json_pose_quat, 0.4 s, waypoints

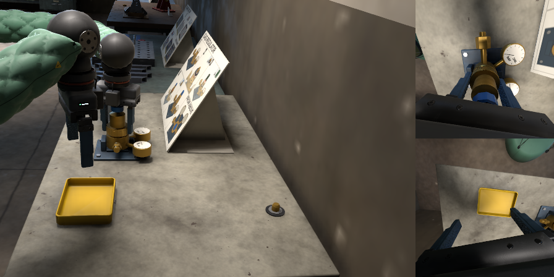R 449 -640 167, 0 0 -100, 0 100 0, 110. L 604 -369 72, 0 0 -100, 82 -58 0, 58. Camera 305 -1374 534, 46 79 -42, 88 -47 8
{"right": {"position": [0.449, -0.640, 0.167], "rotation": [0.001, 0.000, -1.000, -0.001], "gripper": 0.110}, "left": {"position": [0.604, -0.369, 0.072], "rotation": [0.001, -0.889, -0.459, 0.000], "gripper": 0.058}}

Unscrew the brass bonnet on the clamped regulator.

{"right": {"position": [0.448, -0.640, 0.167], "rotation": [0.001, 0.000, -1.000, 0.000]}, "left": {"position": [0.604, -0.368, 0.072], "rotation": [0.001, -0.589, -0.808, 0.001], "gripper": 0.045}}
